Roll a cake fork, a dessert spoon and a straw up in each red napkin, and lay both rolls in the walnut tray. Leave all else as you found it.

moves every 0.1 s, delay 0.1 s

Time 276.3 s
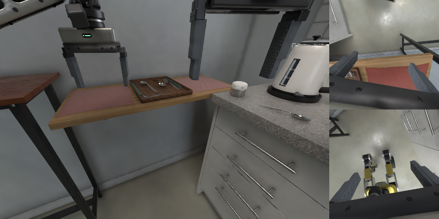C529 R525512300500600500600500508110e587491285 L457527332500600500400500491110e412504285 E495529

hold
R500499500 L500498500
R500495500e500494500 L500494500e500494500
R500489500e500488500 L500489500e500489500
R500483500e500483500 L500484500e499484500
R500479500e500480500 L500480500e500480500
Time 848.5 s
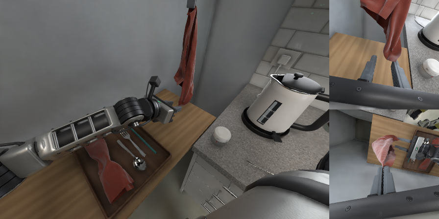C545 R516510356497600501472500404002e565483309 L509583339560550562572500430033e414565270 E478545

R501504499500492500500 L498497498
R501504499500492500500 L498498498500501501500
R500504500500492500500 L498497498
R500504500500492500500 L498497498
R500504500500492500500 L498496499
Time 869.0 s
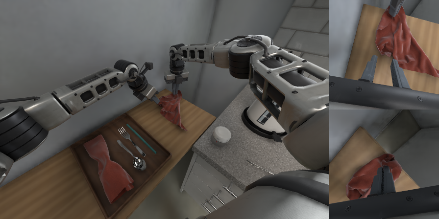C545 R513604387499600500596501527002e551531328 L488595362535587536572500430031e428547282 E478545

L505509502500500500504
L505511502
L506511502
L506511503500501500497
L505512504
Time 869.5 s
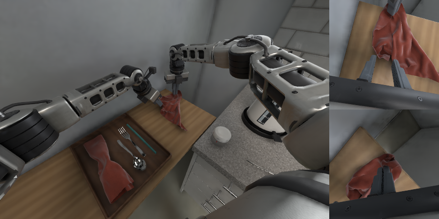C545 R512604387499600500596501527002e551531328 L491601363535587535571500430035e433550283 E478545

L505512504
L505510504
L504507503
L502505501
hold
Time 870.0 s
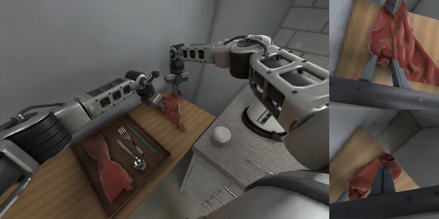C545 R512604387499600500596501527002e551531328 L493606365535587535571500430032e438551283 E478545

L500501500
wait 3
L500500500500500500490
L500500501500500500490
L500500501500500500490
hold
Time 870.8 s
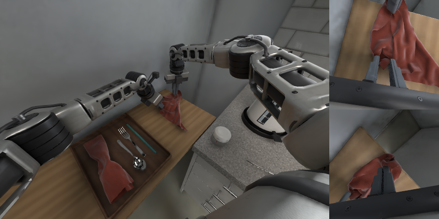C545 R512604387499600500596501527002e551531328 L493606365535587535571500430022e438552283 E478545

L500499500501500500490
L499499500501500500490
L499500501500500500504
hold
L500500500
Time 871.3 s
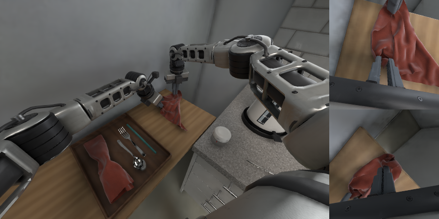C545 R513604387499600500596501527002e551531328 L493606365535587536571500430016e438552283 E478545

L499500500500500500492
hold
hold
L500500500500500500503
L500500500500500500495
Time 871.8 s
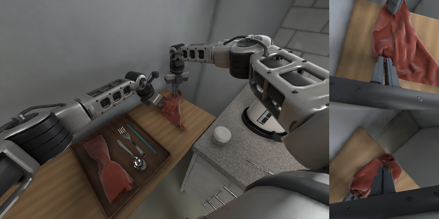C545 R512604387499600500596501527002e551531328 L492606365535587536571500430006e438552283 E478545

hold
hold
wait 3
R500500500500502500500 L498499499
R500500500500504500500 L496498497499499501500
R499500501499507500500 L494496496
